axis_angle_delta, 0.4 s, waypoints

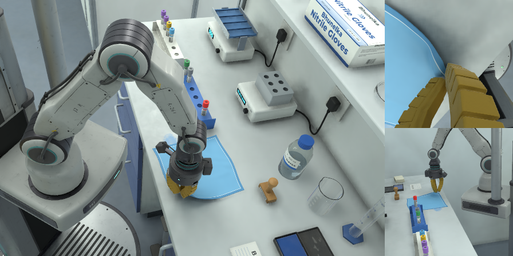R 362 140 36, 0 0 -100, 4 -100 0, 1. Camera 528 -373 929, -21 62 -75, 88 45 13

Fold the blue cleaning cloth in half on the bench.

position: -1.7 3.1 2.6; rotation: -0.01 0.01 1.00 5.8; gripper: 0.1
